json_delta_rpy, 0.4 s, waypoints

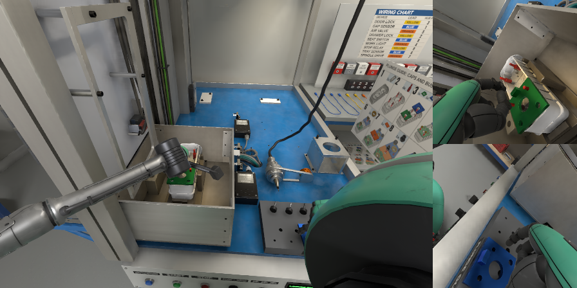R 166 -494 865, 8 -6 -99, 63 78 1, 60, tips 16 -5 124, 15 95 125, 6 45 63, -10 43 56, -22 42 51. L 507 -205 1002, 32 18 -93, -74 66 -12, 0, tips 33 -78 95, 29 -110 121, 5 -40 64, -10 -37 59, -22 -38 54. Base. Head -36 36. Camera 83 -52 1437, 65 -47 -60, -58 -81 2

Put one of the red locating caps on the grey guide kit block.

{"right": {"position": {"x": -0.3, "y": 0.5, "z": 26.8}, "rotation": {"roll": 0.1, "pitch": 0.0, "yaw": 0.0}, "grip": 0.70, "thumb": {"thumb_x": 0.0, "thumb_y": -4.0, "thumb_z": 0.0}, "index": {"index_x": 1.0, "index_y": 6.9, "index_z": 0.0}, "middle": {"middle_x": 0.0, "middle_y": -1.0, "middle_z": 9.6}, "ring": {"ring_x": 0.0, "ring_y": -2.4, "ring_z": 7.9}, "little": {"little_x": -0.2, "little_y": -1.9, "little_z": 5.3}}, "left": {"position": {"x": 0.0, "y": 0.3, "z": 0.1}, "thumb": {"thumb_x": 0.2, "thumb_y": -0.3, "thumb_z": 0.4}, "index": {"index_x": 0.7, "index_y": 0.5, "index_z": 0.0}, "middle": {"middle_x": 0.0, "middle_y": 0.0, "middle_z": -0.1}, "ring": {"ring_x": 0.2, "ring_y": -0.2, "ring_z": 0.7}, "little": {"little_x": 0.1, "little_y": 0.0, "little_z": -0.1}}, "base": {"forward": 0.0, "left": 0.1, "turn_left": 0.0}}
